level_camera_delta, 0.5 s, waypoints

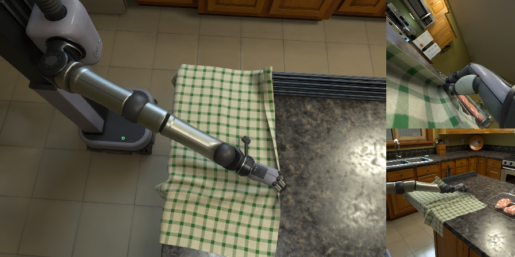R 267 821 105, 66 67 -34, 58 -74 -33, 0, tips 11 39 104, 18 40 105, 3 40 106, -10 38 102. Camera 1767, 0 95 33, 100 0 0

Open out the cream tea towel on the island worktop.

R500500500500500500500t508538474i497477485m502486491r500500500
